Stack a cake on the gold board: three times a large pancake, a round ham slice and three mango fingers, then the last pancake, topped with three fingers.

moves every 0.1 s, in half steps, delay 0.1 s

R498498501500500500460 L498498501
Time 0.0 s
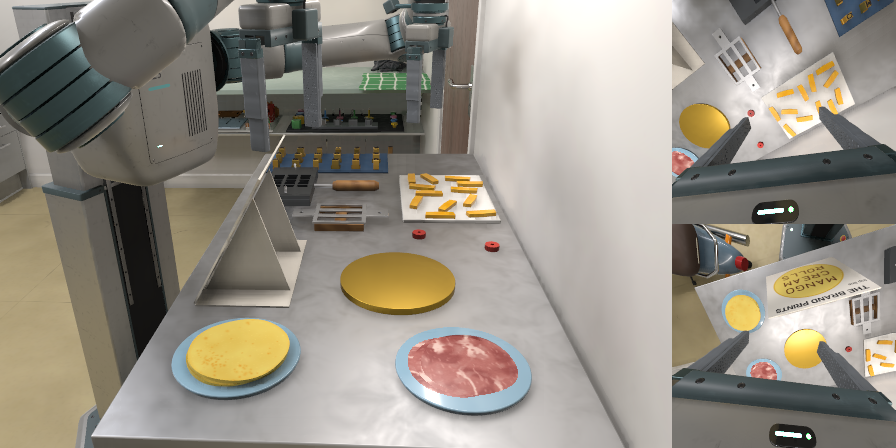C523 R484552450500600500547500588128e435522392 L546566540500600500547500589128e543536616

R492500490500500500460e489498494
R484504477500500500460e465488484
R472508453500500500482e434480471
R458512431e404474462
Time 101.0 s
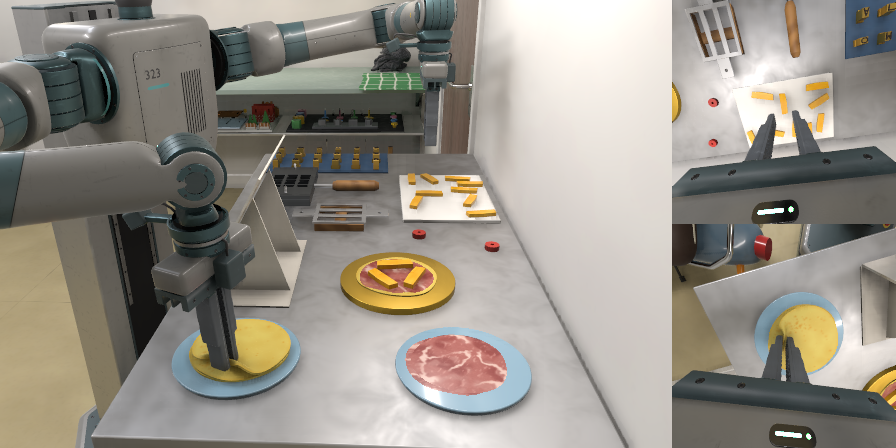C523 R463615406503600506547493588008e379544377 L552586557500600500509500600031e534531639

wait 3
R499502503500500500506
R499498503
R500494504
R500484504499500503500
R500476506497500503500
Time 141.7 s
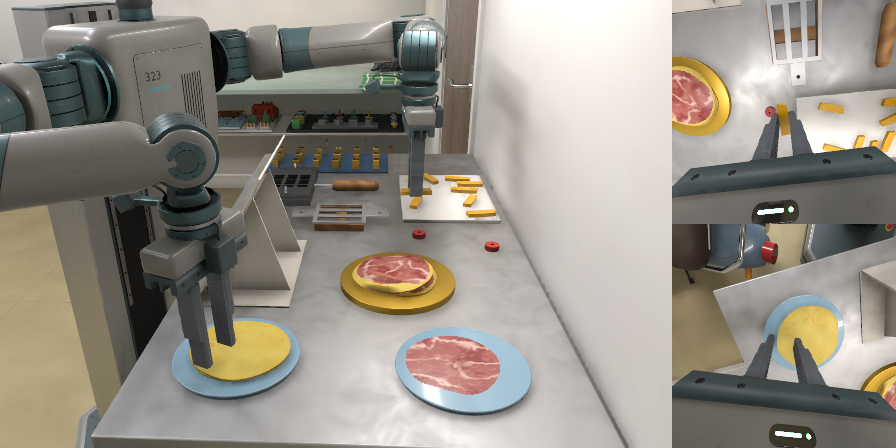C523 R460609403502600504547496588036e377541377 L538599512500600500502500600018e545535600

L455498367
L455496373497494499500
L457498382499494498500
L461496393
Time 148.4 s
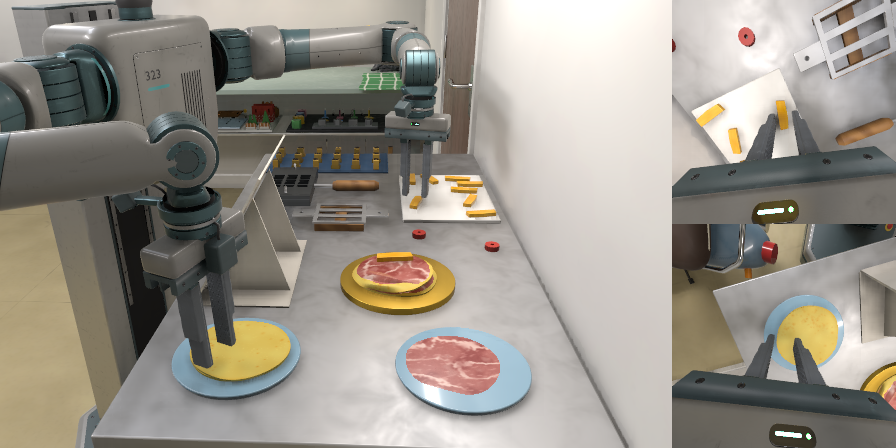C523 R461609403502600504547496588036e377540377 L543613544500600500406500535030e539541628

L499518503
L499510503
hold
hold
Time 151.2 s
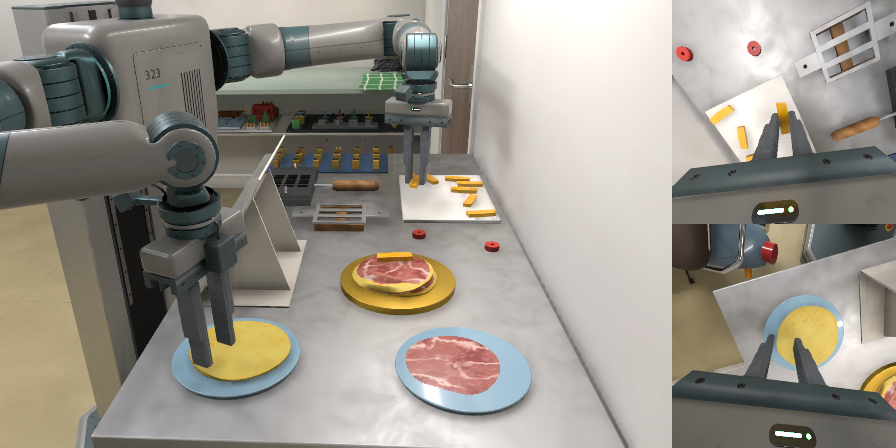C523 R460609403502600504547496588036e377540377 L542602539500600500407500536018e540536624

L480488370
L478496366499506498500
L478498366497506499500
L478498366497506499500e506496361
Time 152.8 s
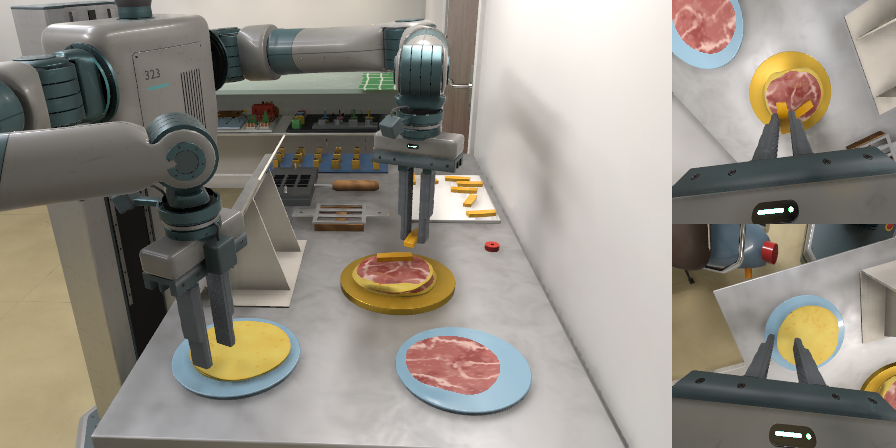C523 R460609403502600504547496588036e377540377 L531601462500600500411500546018e536535546

L497542482
L499538492
L497532499
L499526503
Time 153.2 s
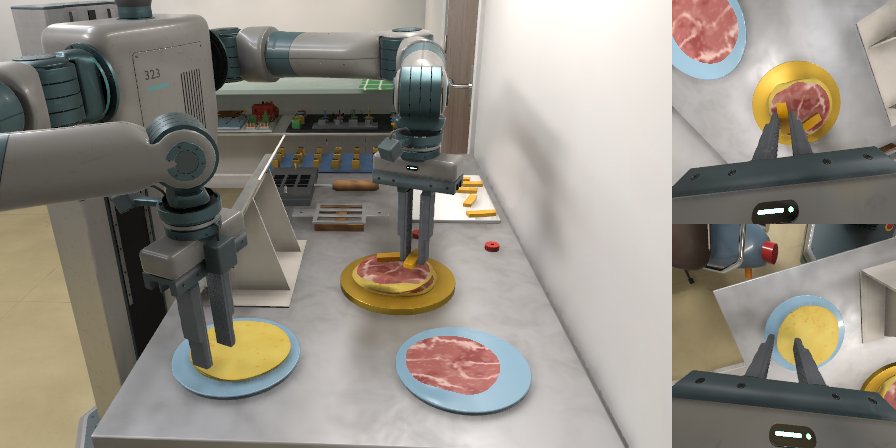C523 R460609403502600504547496588036e377540377 L531607458500600500411500546018e535538544

L500518504
L500512504
hold
hold
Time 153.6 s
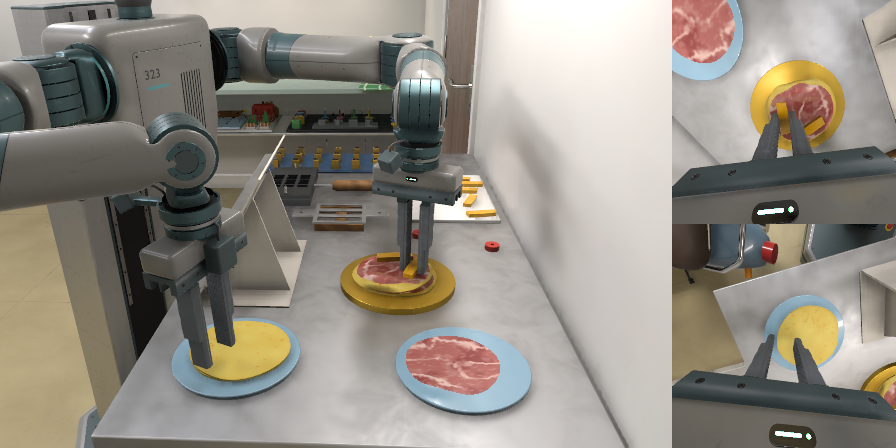C523 R460609403502600504547496588036e377540377 L531611458500600500411500546018e535540544

hold
hold
L499498503500502500514
L499498503500502500511
hold
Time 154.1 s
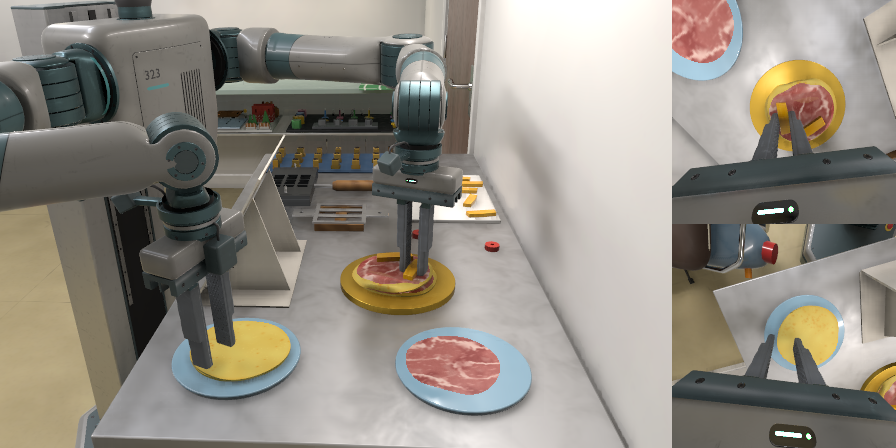C523 R460609403502600504547496588036e377540377 L531611458500600500411500546025e535540544

L499498503500500500500
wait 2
L499494503
L499486503
L499476503
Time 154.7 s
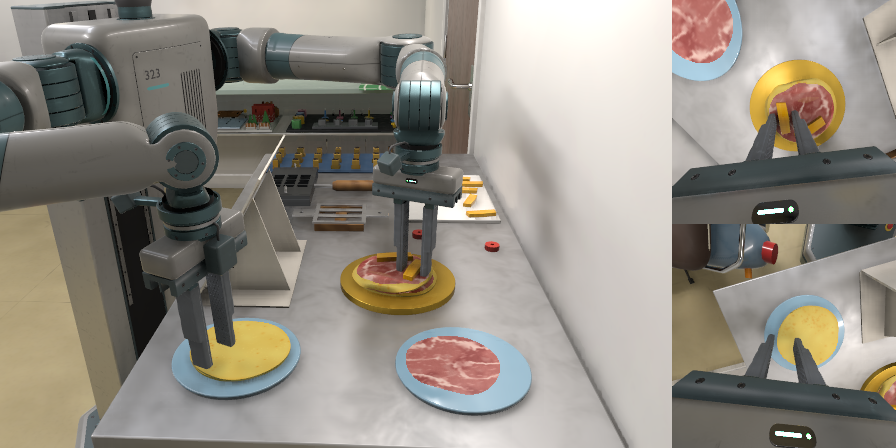C523 R460609403502600504547496588036e377540377 L531611458500600500411500547029e535540543

L499464503
L500460504
L500462504
L499472503
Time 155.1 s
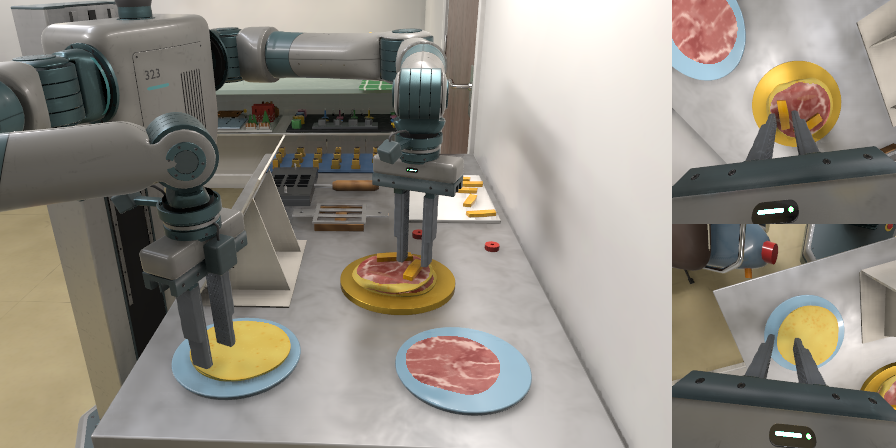C523 R460609403502600504547496588036e377540377 L531606458500600500411500547029e535538544

hold
hold
hold
hold
L504496520500506500500
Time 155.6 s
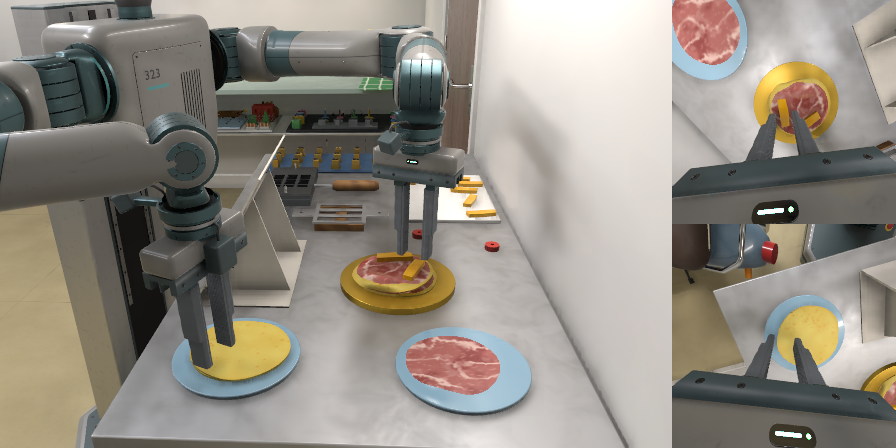C523 R460609403502600504547496588036e377540377 L531604458500600500411500547029e535536544

L511496537501512497500
L522496562501520497500
L530498583501528497500
L536496602501536497500
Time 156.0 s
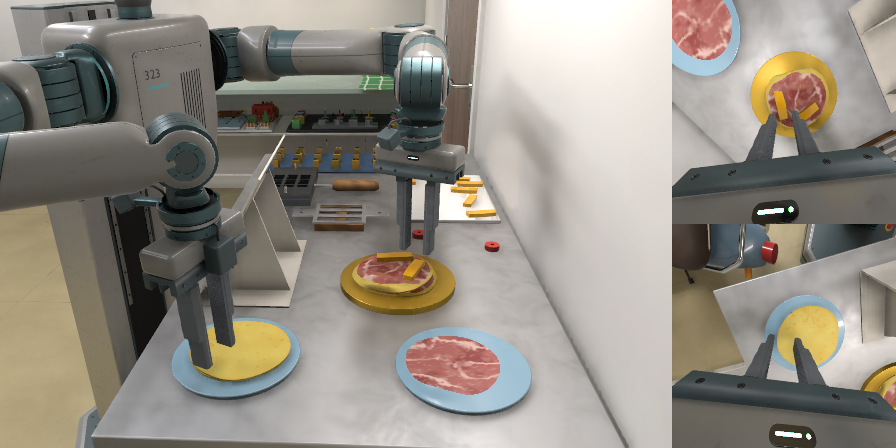C523 R460609403502600504546496588036e377540377 L533603463501600500415501552029e537535547

L542496615503540497500e533492603
L545496622503542497500
L546496626505544496500
L547496628503544497500
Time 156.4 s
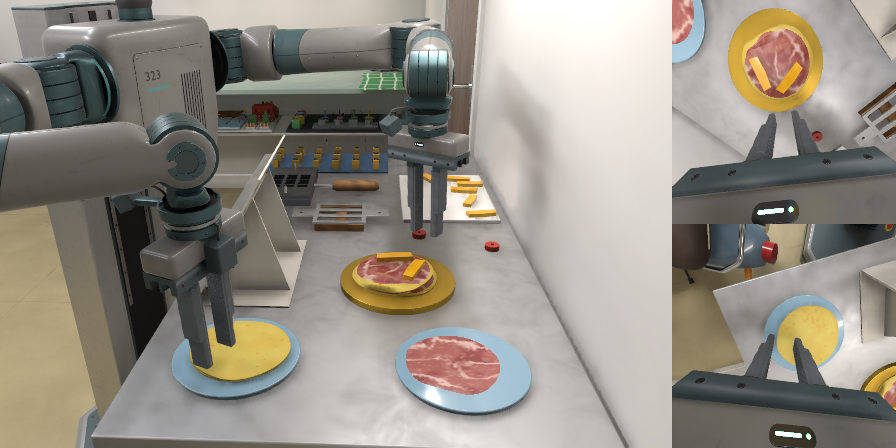C523 R460609403502600504546496588036e377541377 L540603481503600500428502569029e542534563

L547496628503546497500
L547494628502546495500
L547494628504544494500
L547494628504544494500
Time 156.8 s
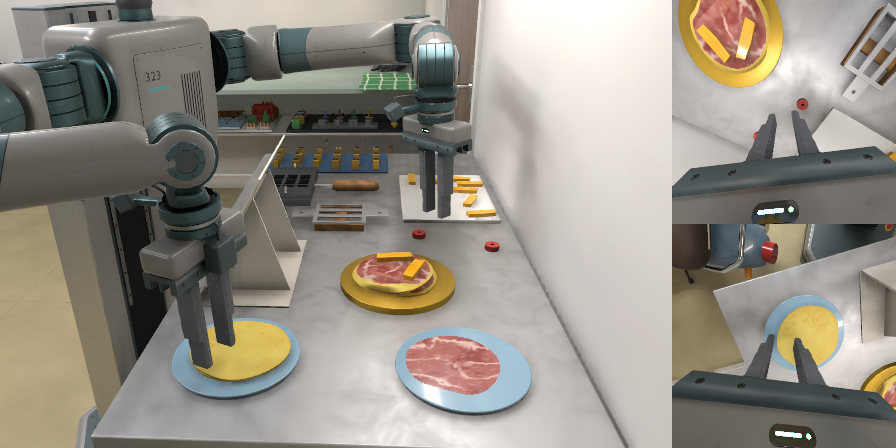C523 R460609403502600504547496588036e377541377 L547603500506600500448503585029e545534583

L546496626505544496500e495496617
L546496626503544497500
L546496626503544497500
L545494627503544497500
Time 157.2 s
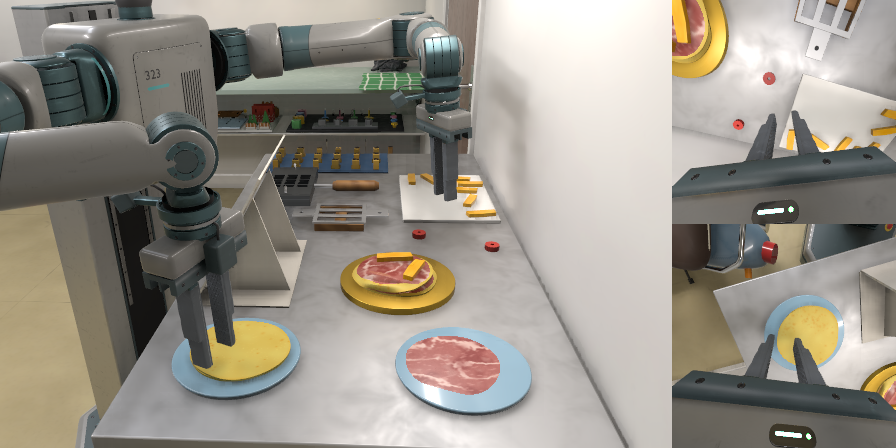C523 R460609403502600504547496588036e377540377 L555602520509600500469503595029e545534602

L546494626504544494500
L546494626504546494500
L546494624504546494500
L543496617503544497500
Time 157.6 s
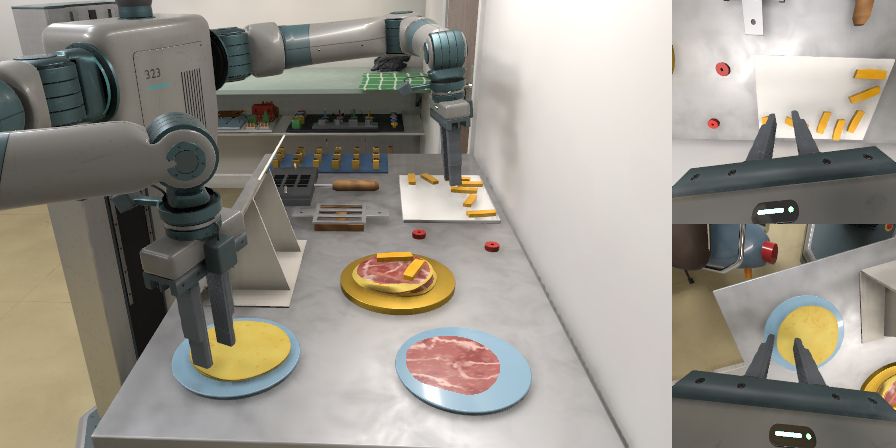C523 R460609403502600504547496588036e377540377 L562602539512599499494502600029e541534622

L538498606503542497500
L532506586503534497500e469504570
L527518569503526497500
L521534550501516497500
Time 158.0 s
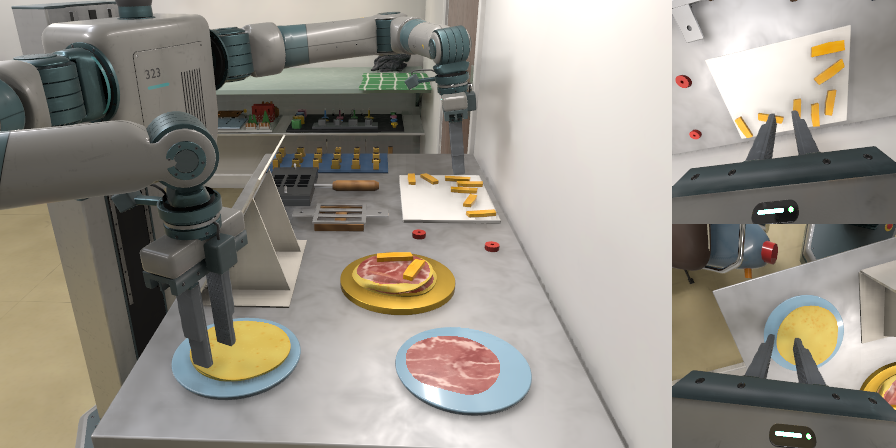C523 R460609403502600504547496588036e377540377 L568602555513599497515501599029e535536637

L518548533
L515554520
L511554511
L509544505
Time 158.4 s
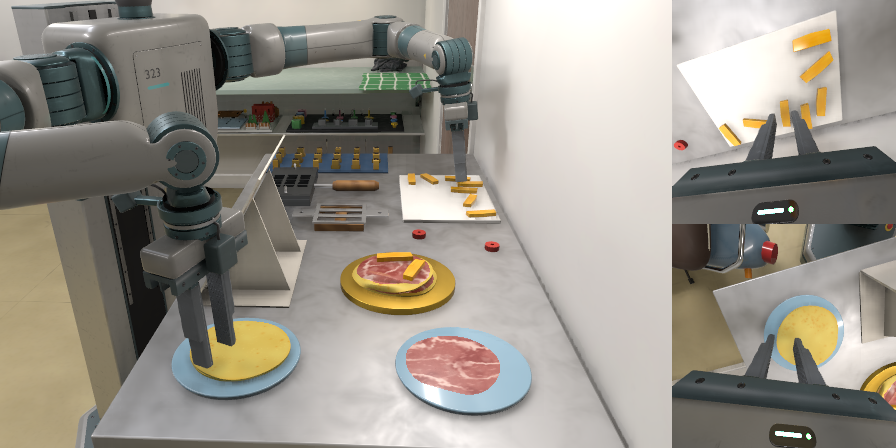C523 R461609403502600504547496588036e377540377 L572610560513599497521500598029e533539642

L503536501
L503524501
L500516500
L500510500
